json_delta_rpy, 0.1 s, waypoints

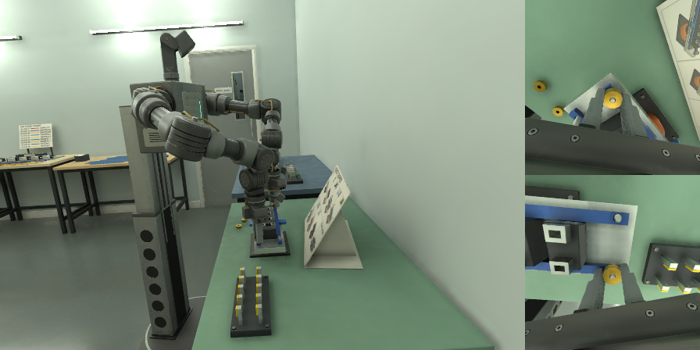R 449 -347 113, 0 0 -100, 46 -89 0, 24. L 460 -2 113, 0 1 -100, 75 -66 -1, 24. Base. Camera 645 -1278 552, -17 96 -23, 98 16 -6

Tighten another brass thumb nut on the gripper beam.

{"right": {"position": {"x": -0.4, "y": -0.2, "z": 0.0}, "rotation": {"roll": 0.1, "pitch": 0.1, "yaw": 0.2}, "grip": 0.00}, "left": {"position": {"x": 2.4, "y": 0.4, "z": 0.4}, "rotation": {"roll": 0.0, "pitch": 0.0, "yaw": -17.5}, "grip": 0.00}}
